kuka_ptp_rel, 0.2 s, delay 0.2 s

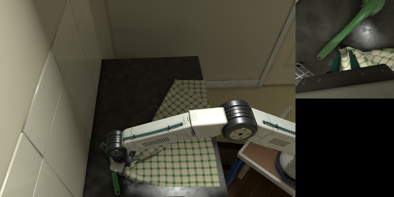R joints 44 53 59 0 68 -162, 794 -576 43, 0 0 -100, -89 -46 0, 26. Camera 1033 -153 1096, -44 -46 -77, -69 72 -3

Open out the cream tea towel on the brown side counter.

PTP_REL {A1 -0.11, A2 -1.70, A3 0.04, A4 0.01, A5 1.65, A6 4.95}
